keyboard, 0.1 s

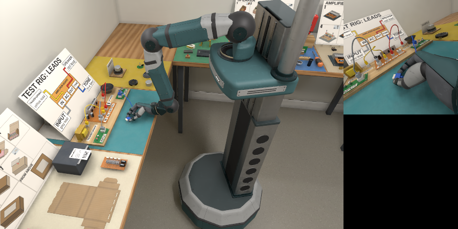R -240 899 919, -76 45 -46, -52 0 86, 6, tips 15 32 124, 15 63 125, 7 43 71. Base. Camera 1711, -1 69 72, 100 2 0

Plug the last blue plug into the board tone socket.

> r3 x6
